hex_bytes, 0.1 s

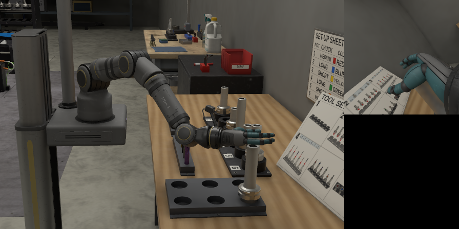R 261 397 1086, 97 0 24, 24 -13 -96, 66, tips 13 0 104, 20 79 105, 6 78 106. Base. Camera 616, 1 30 95, 100 -2 0

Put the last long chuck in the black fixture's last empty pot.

7957EC8038008008002C8800800800800800800800800800800800800
